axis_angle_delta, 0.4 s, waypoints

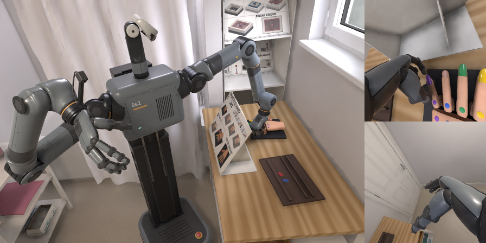R 449 -188 575, 23 77 -59, 88 -43 -22, 96, tips 17 -13 122, 29 106 123, 6 107 125, -18 107 121. L 103 603 43, -1 29 -96, -6 96 29, 16, tips 17 -24 106, 26 -69 109, 6 -44 75, -13 -40 67. Base. Camera 965 -244 953, -76 33 -56, 46 88 -11

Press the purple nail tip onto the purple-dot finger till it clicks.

right position: 0.0 0.1 0.0
left position: 0.4 -0.2 1.6; rotation: -0.28 0.04 -0.96 2.6; gripper: 1.1; thumb: 0.0 -0.3 0.2; index: 0.0 0.5 0.0; middle: 0.0 0.0 0.0; ring: 0.0 0.1 -0.1
base: 0.0 0.0 0.0
